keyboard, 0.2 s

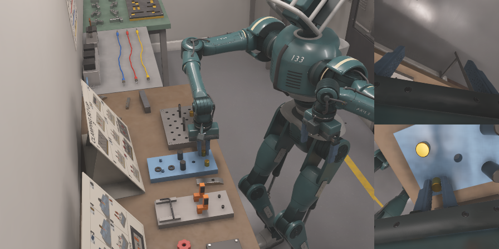R 27 1069 1316, 0 100 0, -99 0 -11, 18. L 378 882 1089, 0 100 0, 48 0 -87, 110. Base. Camera 1108, -2 58 81, 100 3 0

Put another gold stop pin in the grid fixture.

R> x9
